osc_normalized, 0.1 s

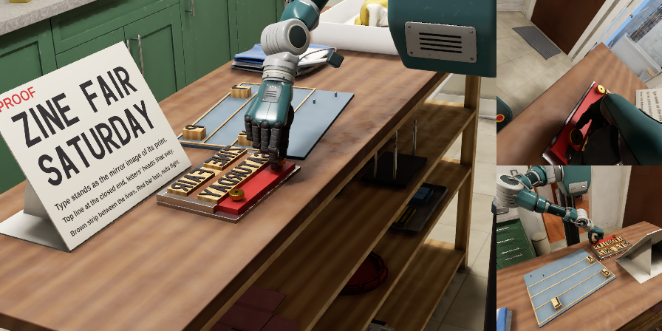R 359 -6 39, 0 0 -100, -15 99 0, 18, tips 15 24 124, 15 70 125, 7 43 74, -10 41 65, -22 39 59. Base. Camera -291 1236 664, 45 -79 -41, -88 -48 -5

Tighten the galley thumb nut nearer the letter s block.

[0.000, 0.000, 0.000, 0.000, -0.001, 0.108, 0.62, 0.000, 0.000, 0.000, 0.000, 0.000, 0.000, 0.000, 0.000, 0.000, 0.000, 0.000, 0.000, 0.000, 0.000, 0.000, 0.000, 0.000, 0.000]
